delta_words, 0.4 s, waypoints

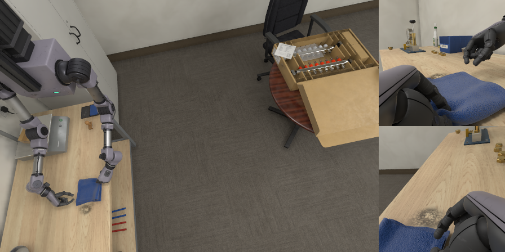R -875 1326 171, 63 73 26, 19 19 -96, 4, tips 16 34 123, 22 60 124, 5 44 72, -11 40 64, -27 38 58. L -738 1368 289, -63 76 -16, 6 26 96, 0, tips 14 -39 126, 21 -59 127, 5 -45 63, -12 -43 56, -28 -40 51. Base. Camera 1386, -8 89 44, 100 9 0

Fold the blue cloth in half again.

R right 24 down 19 near 16 cw 1 tipleft 1 open 11t499492502i500507501m500500502r500500503l500500502 L down 1 tipaway 0t502484495i498517494m500500500r500500500l500500500
